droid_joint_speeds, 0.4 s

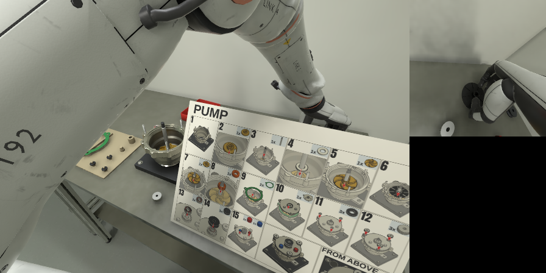R joints 33 55 72 -57 26 63, 709 -478 870, 3 -5 -100, 50 -87 6, 20, tips 24 37 155, 24 96 156, 9 61 106, -14 57 94, -30 55 85. Torso joints 586. Camera 136 -216 1321, 76 17 -63, 18 -98 -5

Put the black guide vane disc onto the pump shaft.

[0.00, 0.00, 0.00, 0.00, 0.00, 0.00, 0.90, 0.001, 0.011, 0.000, 0.003, -0.013, 0.002, 0.000, 0.000, 0.000, 0.000, 0.000, 0.000, 0.000, 0.000, 0.000, 0.000]
